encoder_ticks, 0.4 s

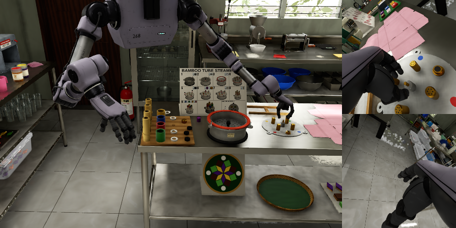R joints 11 30 122 48 -92 -12, 481 -310 333, 0 0 -100, 82 57 0, 96, tips 15 -12 123, 26 105 124, 5 106 125, -16 106 122, -40 102 103. L joints -18 47 64 13 -34 73, 277 736 71, 0 0 -100, -44 -90 0, 34, tips 15 -22 124, 23 -72 125, 5 -71 125, -11 -40 66, -27 -38 59. Torso joints 625. Base. Camera 1320 -565 806, -79 43 -43, 48 88 0
2179,2392,3438,2594,1000,1917,96,15,-12,123,26,105,124,5,106,125,-16,106,122,-40,102,103,1840,2588,2773,2198,1663,2884,34,15,-22,124,23,-72,125,5,-71,125,-11,-40,66,-27,-38,59,625,0,0,2048

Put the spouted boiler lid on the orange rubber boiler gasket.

2179,2393,3438,2594,999,1917,96,15,-12,123,26,105,124,5,106,125,-16,106,122,-40,102,103,1889,2554,2706,2184,1691,2845,34,15,-22,124,22,-72,125,5,-72,125,-12,-41,66,-28,-37,59,625,0,0,2048
